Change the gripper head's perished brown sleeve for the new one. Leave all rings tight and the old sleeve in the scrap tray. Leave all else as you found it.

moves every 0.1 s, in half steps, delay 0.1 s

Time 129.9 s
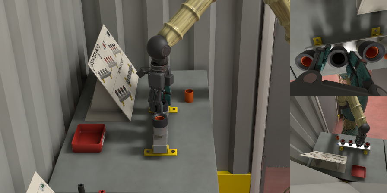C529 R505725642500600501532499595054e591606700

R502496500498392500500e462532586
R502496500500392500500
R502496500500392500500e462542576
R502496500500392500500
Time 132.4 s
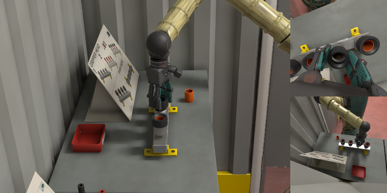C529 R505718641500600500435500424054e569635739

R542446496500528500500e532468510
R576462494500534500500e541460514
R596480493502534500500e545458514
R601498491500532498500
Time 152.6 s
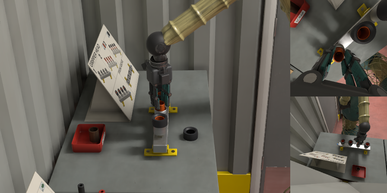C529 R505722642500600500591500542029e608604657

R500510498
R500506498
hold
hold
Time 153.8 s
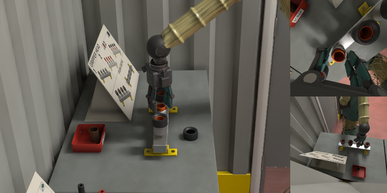C529 R505722642500600500590500543053e608604658

R510442499500442500500
R534450498500418500500e522462583
R560468495500400500500
R583484492500394500500
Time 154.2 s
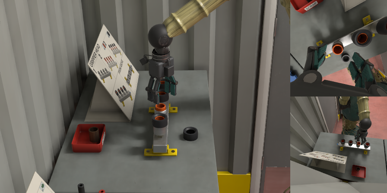C529 R510712642500600500560500580076e613597674

R593496491500394500500
R589508491500392500500
R574522494500392500500
R544552496500394498500
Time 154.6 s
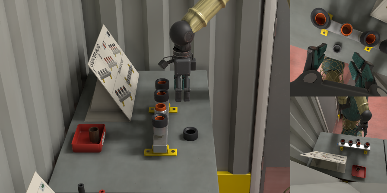C529 R529713640499600500481500598076e617592694

R516578497500394498500e420536578
R500594498500394498500e404550571
R500594502500396498500e405556561
R502584500500406500500e415554548
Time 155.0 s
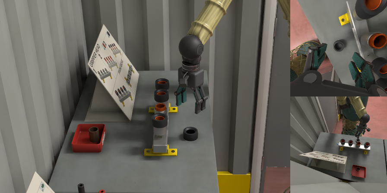C529 R533730639500600500415500553076e598602709

R502572500500420502500e432548537
R500550500500444500500
R500530500500466500500
hold
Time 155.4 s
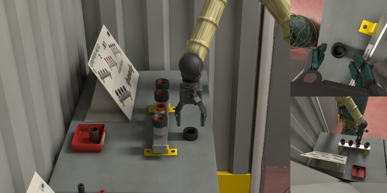C529 R533744639500600500400500503076e587610714

R502502498500498500500
hold
hold
R500512500
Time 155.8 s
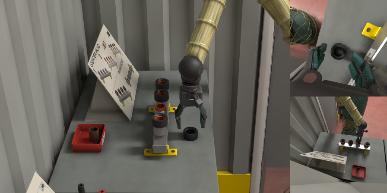C529 R533745639500600500400500499076e587610714

R500526500
R500540500
R500548500
R500540500
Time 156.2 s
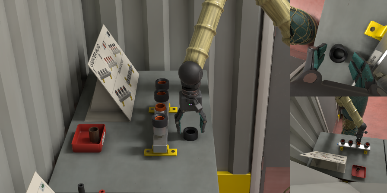C529 R533753639500600500400500499076e583613711

R500524498
R500510498
hold
hold
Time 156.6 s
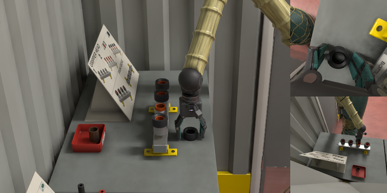C529 R533756639500600500400500499076e582614709

R502500500498500500460
R502500500498500500460
R500500500500500500460
hold
hold
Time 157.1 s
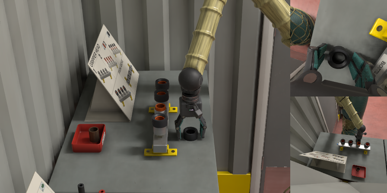C529 R533756639500600500400500499076e581614710

R500500500500500500460
R500500500500500500460
R500500500500500500490
R500500500500500500490
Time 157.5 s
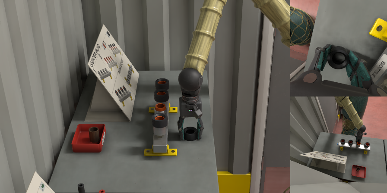C529 R533756639500600500400500499054e581614710

R500500500500500500490
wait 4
R502490500
R502478500500496500500
R502458500500482500500
R500440500500468500500
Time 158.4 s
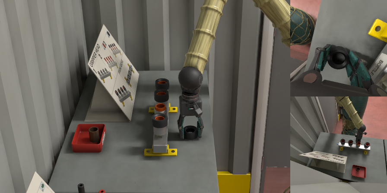C529 R533753639500600500400500496054e583613713

R500420500500454500500
R500408500500446500500e516504571
R502402500500442500500e514506569
R496402500502440500500e509510563
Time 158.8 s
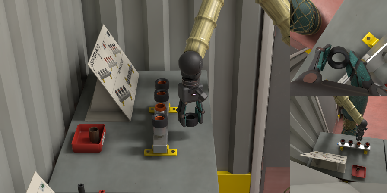C529 R533735639500600499408500461054e587613728

R470420500502436500500
R442444503500432498500
R418472506500432498500
R408494507500440500500
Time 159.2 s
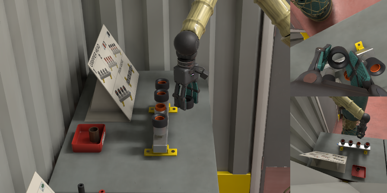C529 R524719640500600500438500422054e581621736

R418502506500450502500
R432502502500458502500
R454500502500472502500
R472502503500484502500
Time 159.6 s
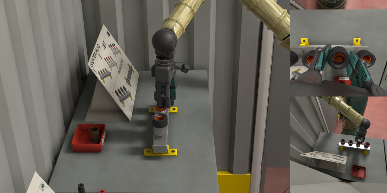C529 R507719641501600500469500405054e573629736

R488500501500492502500
hold
hold
R500500498
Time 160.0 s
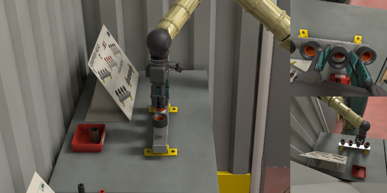C529 R505719641500600500474500403054e573629736

hold
hold
R500498498
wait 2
R502500498
hold
R502502498
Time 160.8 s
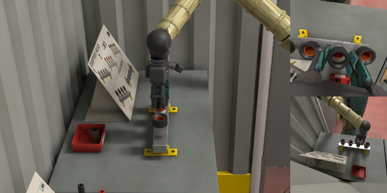C529 R505719641500600500474500403054e572629735

R502506500
R502510500
R502510500
R502510498
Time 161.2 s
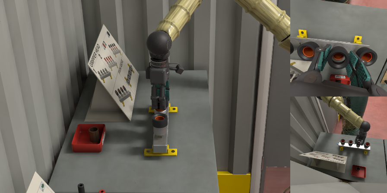C529 R505721641500600500474500403054e572630735

R500510498
R500510500
R500510500e494508504
R500510500
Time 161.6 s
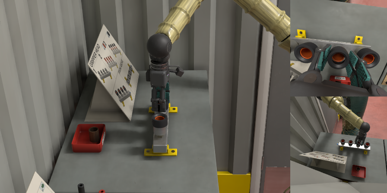C529 R505724641500600500474500403054e571631735

R500510500
R500500498
hold
hold
